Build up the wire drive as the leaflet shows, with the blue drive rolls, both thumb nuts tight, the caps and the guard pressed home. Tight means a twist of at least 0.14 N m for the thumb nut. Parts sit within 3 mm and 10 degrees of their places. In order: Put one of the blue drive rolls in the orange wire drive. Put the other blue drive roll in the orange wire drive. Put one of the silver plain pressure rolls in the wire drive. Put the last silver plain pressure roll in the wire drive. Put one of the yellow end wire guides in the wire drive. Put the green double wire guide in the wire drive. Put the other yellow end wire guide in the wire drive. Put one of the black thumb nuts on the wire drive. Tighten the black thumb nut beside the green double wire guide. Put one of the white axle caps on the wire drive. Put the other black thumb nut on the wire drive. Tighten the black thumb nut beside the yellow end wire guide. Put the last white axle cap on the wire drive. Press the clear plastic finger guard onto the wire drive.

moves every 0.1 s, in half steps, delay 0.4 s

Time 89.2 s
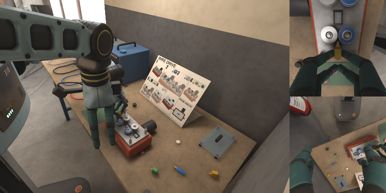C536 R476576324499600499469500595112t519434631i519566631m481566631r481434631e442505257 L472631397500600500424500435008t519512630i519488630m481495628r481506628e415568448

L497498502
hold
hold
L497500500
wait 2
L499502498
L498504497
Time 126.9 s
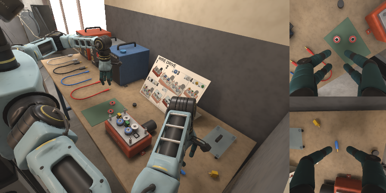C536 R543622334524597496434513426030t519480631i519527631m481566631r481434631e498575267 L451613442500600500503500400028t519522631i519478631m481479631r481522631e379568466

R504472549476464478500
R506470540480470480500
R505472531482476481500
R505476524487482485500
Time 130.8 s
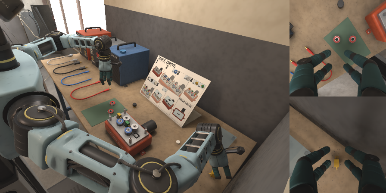C536 R587643329550586490481500402032t519476631i519524631m481524631r481476631e507578282 L451613442500600500503500400028t519522631i519478631m481479631r481522631e379568466

R497498502
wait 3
R497500502
R497506502
R497514502
R497522502
R495524504
R495524504
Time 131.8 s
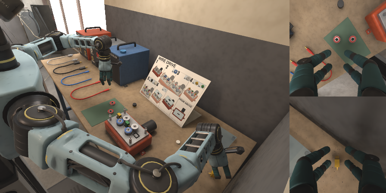C536 R587643330550586490481500402032t519476631i519524631m481524631r481476631e507579283 L451613442500600500503500400028t519522631i519478631m481479631r481522631e379568466

R497522502
R496520501
R497514502
R497508502
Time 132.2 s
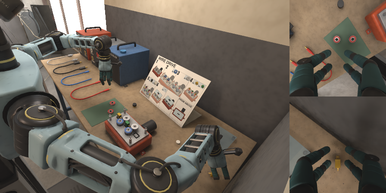C536 R587647330550586490481500402032t519476631i519524631m481524631r481476631e507580284 L451613442500600500503500400028t519522631i519478631m481479631r481522631e379568466

hold
hold
hold
R497498500t500506500i500494500m500494500r500506500
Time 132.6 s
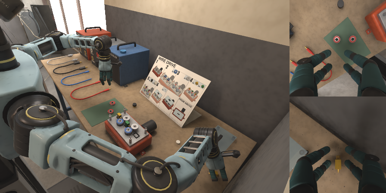C536 R587650330550586490481500402032t519476631i519524631m481524631r481476631e508581285 L451613442500600500503500400028t519522631i519478631m481479631r481522631e379568466

Rt500512500i500488500m500488500r500512500
Rt500512500i500488500m500488500r500512500
Rt500503499i500495498m500495498r500505498
Rt500507497i500488495m500487495r500513495
Rt500512495i500481492m500480491r500520491
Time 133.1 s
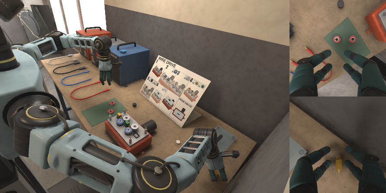C536 R587651331550586490481500402027t519479631i519522631m481522631r481478631e508581285 L451613442500600500503500400028t519522631i519478631m481479631r481522631e379568466

Rt500514494i500479490m500476489r500524489
Ri500485493m500477489r500523489
hold
Ri500488493
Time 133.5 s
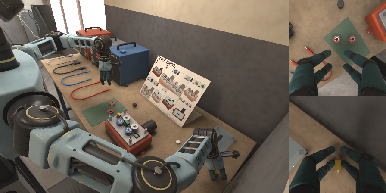C536 R587651331550586490481500402004t519489629i519509628m481513630r481487630e508581285 L451613442500600500503500400028t519522631i519478631m481479631r481522631e379568466

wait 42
R497486500
R498474501
R495462504
R492454506
R487434512e501476494
R480414520
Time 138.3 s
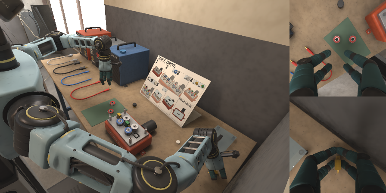C536 R587650330550586490481500402000t519493628i519504627m481512630r481488630e508581284 L451613442500600500503500400028t519522631i519478631m481479631r481522631e379568466

R463408527500506500500
R442418529500512500500
R419438531500518500500
R403456530500524500500
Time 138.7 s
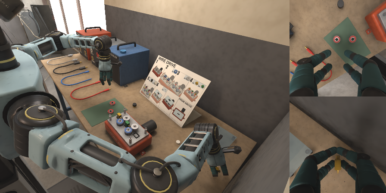C536 R586642332550586490481500402000t519493628i519504627m481512630r481488630e507577283 L451613442500600500503500400028t519522631i519478631m481479631r481522631e379567466

R395472532498528501500
R391478530498530501500
R391480530498530501500
R393480530498530501500
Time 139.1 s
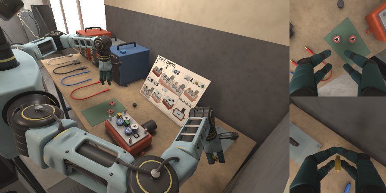C536 R577629337550586487475500403000t519493628i519504627m481512630r481488630e507574280 L451613442500600500503500400028t519522631i519478631m481479631r481522631e379567466

R393480530498530501500
R391482530498530501500
R389482528500530503500e514498537
R391482527500530503500
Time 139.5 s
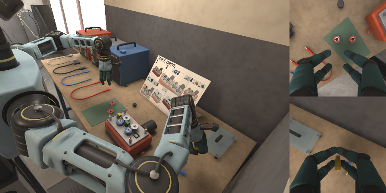C536 R559626341547586479460500408000t519493628i519504627m481512630r481488630e507574281 L451613442500600500503500400028t519522631i519478631m481479631r481522631e379567466

R391478527498530501500m500478489
R392476524498530501500e515490548
R390474525498528501500e516476553
R390476525500528503500e517458557
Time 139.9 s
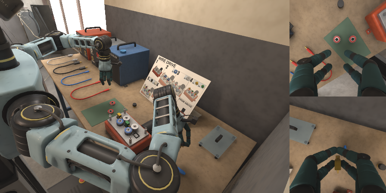C536 R542623346543586472445500416000t519493628i519504627m481512630r481488630e509574286 L451613442500600500503500400028t519522631i519478631m481479631r481522631e379568466

R392480531498526501500e514452567 Le500500497
R397486538498522501500e511452576
R402496549498516501500e507456589
R411504557e502458595
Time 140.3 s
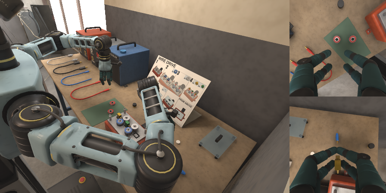C536 R525619350538586466433500426000t519493628i519504627m481512630r481488630e511571293 L451613442500600500503500400028t519522631i519478631m481479631r481522631e379567466

R428522550e498464586
R448536537e497474564
R468540521e496484542
R484536509
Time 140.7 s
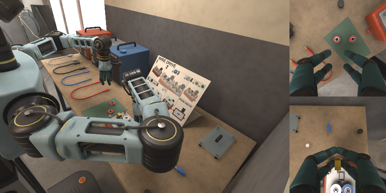C536 R509617357534586462425500433000t519493628i519504627m481512630r481488630e513564306 L451613442500600500503500400028t519522631i519478631m481479631r481522631e379567466

R491530501r500522489e498492514
R494522499
R497518500e497486507
R499516498
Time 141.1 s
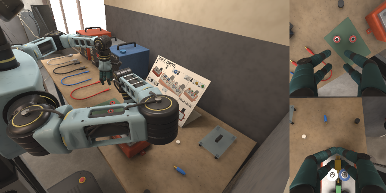C536 R501622363534586461425500434000t519493628i519504627m481512630r481488630e512561314 L451613442500600500503500400028t519522631i519478631m481479631r481522631e379567466

R499516498
R499514498
R499510498
hold
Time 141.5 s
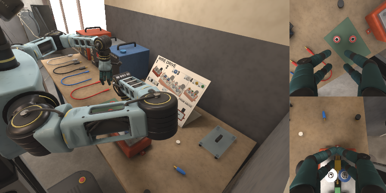C536 R500626363533586461425499434000t519493628i519504627m481512630r481488630e512560316 L451613442500600500502500400028t519522631i519478631m481479631r481522631e379567466

hold
hold
hold
hold
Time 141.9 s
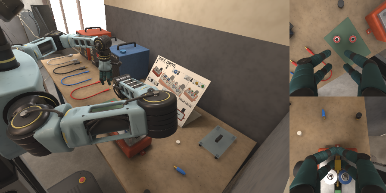C536 R500629363533586461425499434000t519493628i519504627m481512630r481488630e512560317 L451613442500600500503500400028t519522631i519478631m481479631r481522631e379567466

hold
R500500497
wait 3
R500502497
R501504494
R502508496
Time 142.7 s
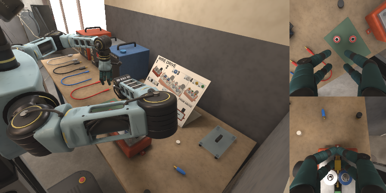C536 R501629363533586461425499434000t519493628i519504627m481512630r481488630e512560316 L451613442500600500503500400028t519522631i519478631m481479631r481522631e379567466

R500508497
R499508498
R499506498
R499506498
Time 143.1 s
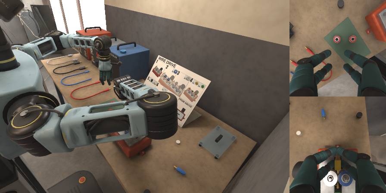C536 R501629363533586461425499434000t519493628i519504627m481512630r481488630e512560316 L451613442500600500503500400028t519522631i519478631m481479631r481522631e379567466

R499506498
hold
hold
hold
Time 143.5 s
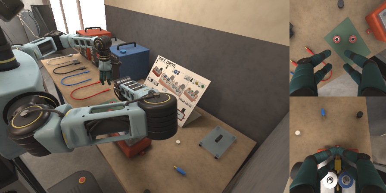C536 R501631363533586461425499434000t519493628i519504627m481512630r481488630e512561316 L451613442500600500503500400028t519522631i519478631m481479631r481522631e379567466

hold
hold
R499500498
R499502498
R499504498
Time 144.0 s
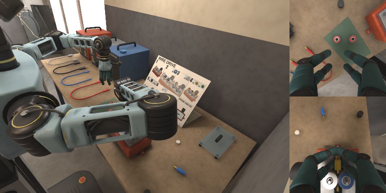C536 R501632363533586461425499434000t519493628i519504627m481512630r481488630e512561316 L451613442500600500503500400028t519522631i519478631m481479631r481522631e379567466

hold
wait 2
Rt500506497i500491495m500481490r500519490
Rt500498500i500501500m500492496r500508496
Rt500489502i500514503m500505500r500495500
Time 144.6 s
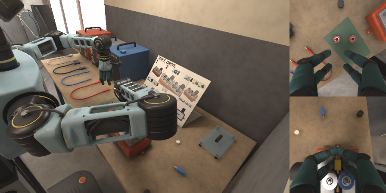C536 R501632363533586461425499434000t519493628i519504627m481512630r481488630e512561317 L451613442500600500503500400028t519522631i519478631m481479631r481522631e379567466

Rt500486503i500518504m500510501r500490501
Rm500510501r500489501
Rr500492501
Rm500503500r500497500
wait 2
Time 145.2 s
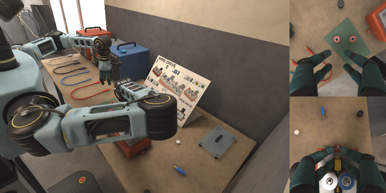C536 R501632363533586461425499434022t519480631i519518630m481519631r481481631e512561317 L451613442500600500503500400028t519522631i519478631m481479631r481522631e379567466

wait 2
R499498498
R499492498e498490504
R499486498
R496476498
R498462497
R498450497e494462495
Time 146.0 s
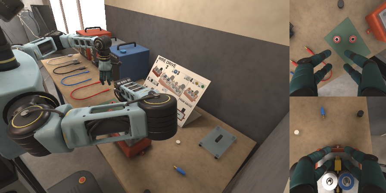C536 R501632363533586461425499434027t519478631i519522631m481522631r481478631e512561317 L451613442500600500503500400028t519522631i519478631m481479631r481522631e379567466

R498444497
R498452497
hold
R499486498
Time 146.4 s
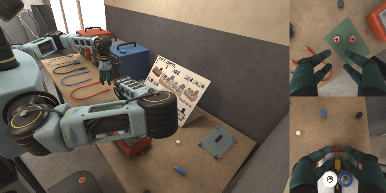C536 R501628362533586461425500434027t519478631i519522631m481522631r481478631e512557316 L451613442500600500503500400028t519522631i519478631m481479631r481522631e379567466

hold
hold
R499498498
R500498497t500494500i500506500m500506500r500494500
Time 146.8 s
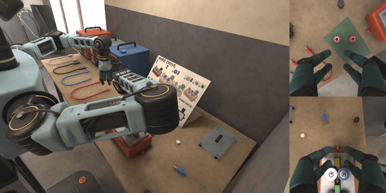C536 R501621362533586461425500434027t519478631i519522631m481522631r481478631e511553315 L451613442500600500503500400028t519522631i519478631m481479631r481522631e379567466

R504496492501494502500
R512492482505488504500
R521484468509478509500e500494431
R529480455511468512500
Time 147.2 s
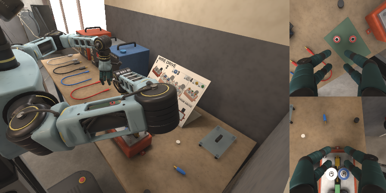C536 R501621362533586461425499434030t519477631i519523631m481523631r481477631e511553315 L451613442500600500503500400028t519522631i519478631m481479631r481522631e379567466

R528482450508462514500 L498498497
R523490449506458515500
R515498452502456516500
R504506455500456517500
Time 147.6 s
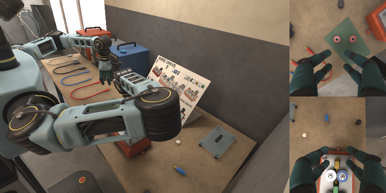C536 R504619358533589468432499427039t519472631i519528631m481528631r481472631e511553305 L451613442500600500503500400028t519522631i519478631m481479631r481522631e379567466

R501508457497456517500
R497508458497456517500
R497508458496456515500
R498510457496456515500
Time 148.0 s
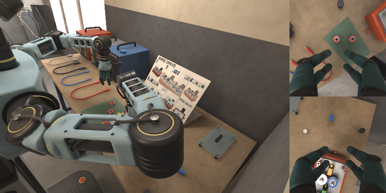C536 R507618351532592478452496413039t519472631i519528631m481528631r481472631e509556289 L451613442500600500503500400028t519522631i519478631m481479631r481522631e379567466

R498510457496456515500
R500510456497456517500
R500510456497456517500
R498510457496456518500
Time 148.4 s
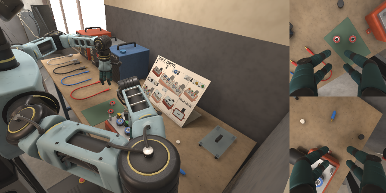C536 R507620344528595484475491404039t519472631i519528631m481528631r481472631e505560278 L451613442500600500503500400028t519522631i519478631m481479631r481522631e379567466

R498510457495454516500
R498508457495454516500
R498506457496456515500
R498506457497456517500
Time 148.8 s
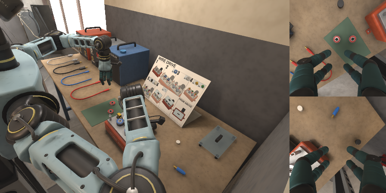C536 R507622337522597489501489401039t519472631i519528631m481528631r481472631e499566267 L451613442500600500503500400028t519522631i519478631m481479631r481522631e379567466

R497506458497456517500
R496508456497456517500e459530468
R497508455496456515500
R498510457496456515500
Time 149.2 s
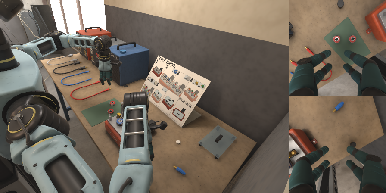C536 R507623330515598492527488404039t519472631i519528631m481528631r481472631e492571259 L451613442500600500503500400028t519522631i519478631m481479631r481522631e379567466

R498508457496454518500
R498508457496454518500
R501508457496456518500e473518483
R501510457496456515500
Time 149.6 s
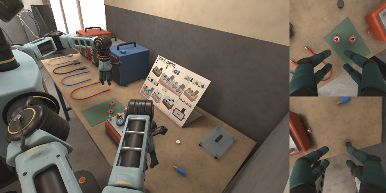C536 R507625323508599493551490414039t519472631i519528631m481528631r481472631e485575254 L451613442500600500503500400028t519522631i519478631m481479631r481522631e379567466

R501512460496456515500
R501520460496456515500
R503540460497456512500
R508562460497458510500e479508491
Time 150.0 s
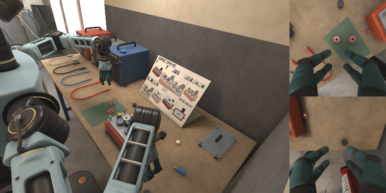C536 R508626316500600492571494430039t519472631i519528631m481528631r481472631e480578251 L451613442500600500503500400028t519522631i519478631m481479631r481522631e379567466

R510574466497464507500
R508572474500474503500
R507556483500482500500
R506538488499488498500
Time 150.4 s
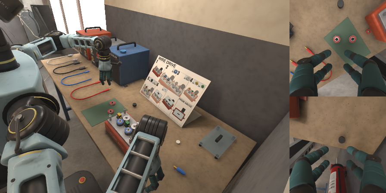C536 R508632310495599490586499450039t519472631i519528631m481528631r481472631e476579249 L451613442500600500503500400028t519522631i519478631m481479631r481522631e379567466

R504520492
R502510496
hold
R498500501502500499500
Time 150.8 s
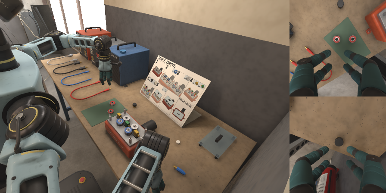C536 R510641307494599489592501460039t519472631i519528631m481528631r481472631e475579248 L451613442500600500503500400028t519522631i519478631m481479631r481522631e379567466

hold
R497498500
hold
R497500500
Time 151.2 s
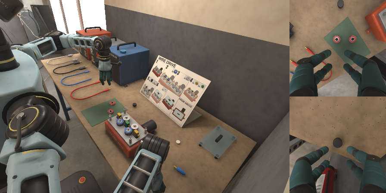C536 R511644306495599488593500462039t519472631i519528631m481528631r481472631e475579248 L451613442500600500503500400028t519522631i519478631m481479631r481522631e379567466

R497502500
R497508500
R497516500
R497520500
R497522500
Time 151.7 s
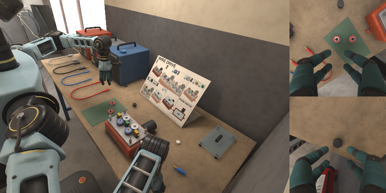C536 R511644306495599489593500462039t519472631i519528631m481528631r481472631e475579248 L451613442500600500503500400028t519522631i519478631m481479631r481522631e379567466

R497522500
R497522500
R497522500e511488505
R499520498
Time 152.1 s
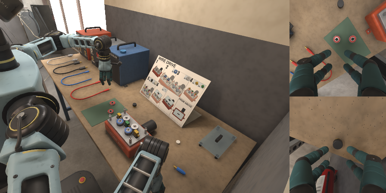C536 R511646306495599488593500462039t519472631i519528631m481528631r481472631e475579248 L451613442500600500503500400028t519522631i519478631m481479631r481522631e379567466

R500514500
R500510500e511488505
hold
R497502500
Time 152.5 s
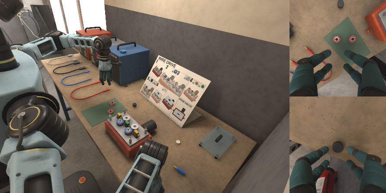C536 R511650306495599488593500462039t519472631i519528631m481528631r481472631e477577249 L451613442500600500503500400028t519522631i519478631m481479631r481522631e379567466

hold
hold
hold
Rt500506500i500494500m500494500r500506500
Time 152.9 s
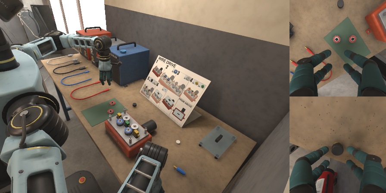C536 R511652306495599488593500462039t519472631i519528631m481528631r481472631e478576249 L451613442500600500503500400028t519522631i519478631m481479631r481522631e379567466

Rt500512500i500488500m500488500r500512500
Rt500512500i500488500m500488500r500512500
Rt500505500i500492500
Rt500507497i500489496m500490496r500510496
Rt500517492i500474487m500478489r500522489
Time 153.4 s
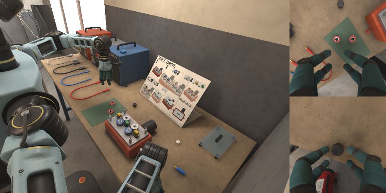C536 R511652306495599489593500462034t519475631i519525631m481526631r481474631e478576249 L451613442500600500503500400028t519522631i519478631m481479631r481522631e379567466

Rt500525486i500462476m500468479r500532479
Rm500474483r500526483
Rt500526487i500461476m500477485r500523485
hold
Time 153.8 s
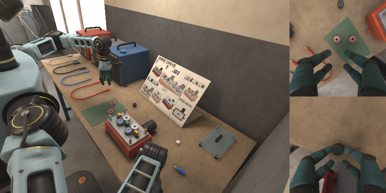C536 R511652306495599489593500462022t519482631i519519632m481515630r481485630e478576249 L451613442500600500503500400028t519522631i519478631m481479631r481522631e379567466

Ri500460475
hold
hold
hold
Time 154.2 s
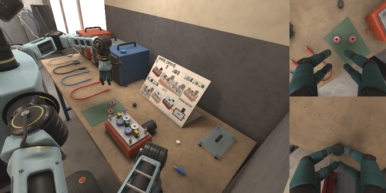C536 R511652306495599489593500462018t519484630i519518631m481505626r481495626e478576249 L451613442500600500503500400028t519522631i519478631m481479631r481522631e379567466

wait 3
R498488501
R498478501500498500500
R498468501500494500500
R496464501500486500500
R496450501500476500500
R494436502500464500500
R497424502500458500500
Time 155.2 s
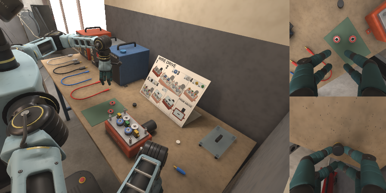C536 R511650306495599489593500463018t519484630i519518631m481505626r481495626e477576249 L451613442500600500503500400028t519522631i519478631m481479631r481522631e379567466

R498420501498454501500
R499418498498452501500e493506497
R496420498498452501500
R496422498500452500500
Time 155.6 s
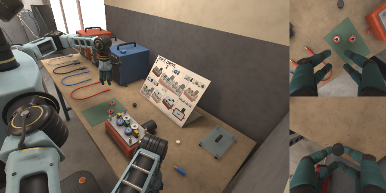C536 R511640306497599488598500479018t519484630i519518631m481505626r481495626e475576247 L451613442500600500503500400028t519522631i519478631m481479631r481522631e379567466

R495426504500452500500
R491440519500452500500t500525489
R487458537500452500500
R484474556499452498500
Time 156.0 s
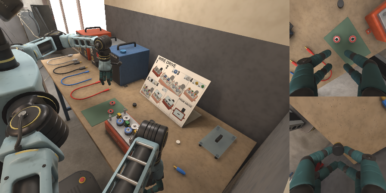C536 R511627306501599488600500506018t519484630i519518631m481505626r481495626e473576247 L451613442500600500503500400028t519522631i519478631m481479631r481522631e379567466

R483484569500452500500
R479490574500452500500
R476496576502452499500
R473496576502452499500
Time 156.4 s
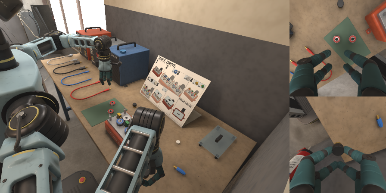C536 R510620310504599489596500529018t519484630i519518631m481505626r481495626e475576247 L451613442500600500503500400028t519522631i519478631m481479631r481522631e379567466

R473496572502452499500
R473496572503452500500
R476498569503454500500
R478496572503454500500
